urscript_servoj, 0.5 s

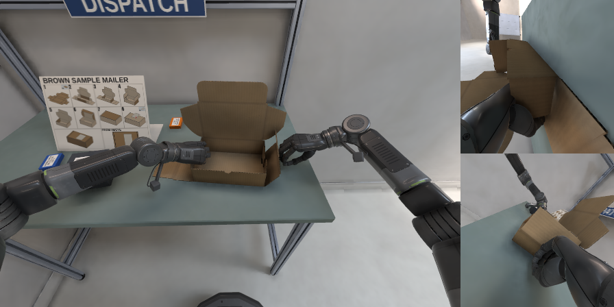R joints 55 44 -45 70 117 -78 -75, 518 -209 43, 2 39 -92, 6 92 39, 0, tips 17 45 119, 21 57 123, 4 63 123, -13 67 122, -28 69 109. L joints 71 45 -83 94 87 -25 -76, 574 98 21, 73 -14 -67, 17 99 -2, 0, tips 16 -34 123, 21 -46 124, 5 -47 123, -12 -47 121, -28 -49 109. Torso joints 293. Base. Head -1 42. Camera 92 -3 508, 72 -1 -70, -1 -100 0
servoj([0.9670, 0.7603, -0.7772, 1.2251, 2.0416, -1.3671, -1.3043]) # right
rq_move(255) # right
set_thumb([0.017, 0.045, 0.119]) # right
set_index([0.021, 0.057, 0.123]) # right
set_middle([0.004, 0.063, 0.123]) # right
set_ring([-0.013, 0.067, 0.122]) # right
set_little([-0.028, 0.069, 0.109]) # right
servoj([1.2315, 0.7865, -1.4476, 1.6421, 1.5229, -0.4384, -1.3229]) # left
rq_move(255) # left
set_thumb([0.016, -0.034, 0.123]) # left
set_index([0.021, -0.046, 0.124]) # left
set_middle([0.005, -0.047, 0.123]) # left
set_ring([-0.012, -0.047, 0.121]) # left
set_little([-0.028, -0.049, 0.109]) # left
set_torso([0.293])
set_base([0.000, 0.000, 0.0000])
set_head([-0.0141, 0.7351])

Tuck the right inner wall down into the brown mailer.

servoj([0.9595, 0.7133, -0.7484, 1.2462, 2.0700, -1.3295, -1.2721]) # right
rq_move(189) # right
set_thumb([0.015, 0.027, 0.124]) # right
set_index([0.021, 0.066, 0.125]) # right
set_middle([0.004, 0.068, 0.126]) # right
servoj([1.1941, 0.7849, -1.4501, 1.6314, 1.5297, -0.3931, -1.3760]) # left
rq_move(254) # left
set_thumb([0.019, -0.056, 0.114]) # left
set_index([0.019, -0.033, 0.118]) # left
set_middle([0.005, -0.043, 0.121]) # left
set_ring([-0.012, -0.045, 0.120]) # left
set_base([0.000, 0.000, 0.0006])
set_head([-0.0152, 0.7345])
